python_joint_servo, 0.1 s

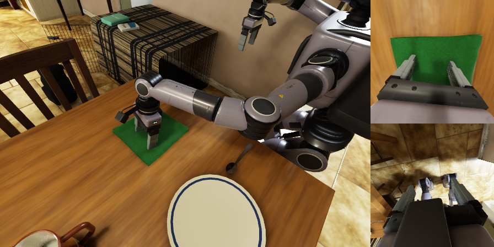R joints 103 6 -85 86 103 -97 81, 403 18 889, 0 0 -100, 0 -100 0, 94. L joints 64 83 -61 66 -103 86 61, 378 688 777, 4 17 -98, 98 -20 1, 80. Torso joints 208. Camera 40 888 1278, 42 -51 -75, -73 -68 6
right.servo_j([1.803, 0.101, -1.489, 1.495, 1.795, -1.690, 1.417])
right.gripper.move(0.094)
left.servo_j([1.121, 1.454, -1.068, 1.155, -1.792, 1.508, 1.058])
left.gripper.move(0.080)
torso.move(0.208)

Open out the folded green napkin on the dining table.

right.servo_j([1.803, 0.099, -1.489, 1.493, 1.795, -1.691, 1.417])
left.servo_j([1.078, 1.529, -1.080, 1.130, -1.732, 1.450, 0.963])
